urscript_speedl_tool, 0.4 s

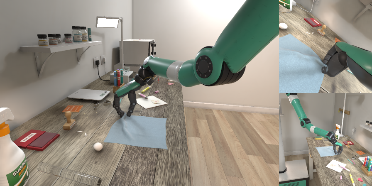R -67 380 784, -1 100 0, -100 -1 3, 12, tips 22 40 153, 30 72 155, 6 72 154. Camera 401, 0 33 94, 100 -1 0

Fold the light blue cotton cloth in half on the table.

speedl(in_tool([0.000, 0.000, 0.000, 0.00, 0.00, 0.00]), a=5)
rq_move(255)
set_thumb([0.000, 0.005, 0.001])
set_index([0.000, -0.016, 0.000])
set_middle([0.000, -0.012, 0.000])
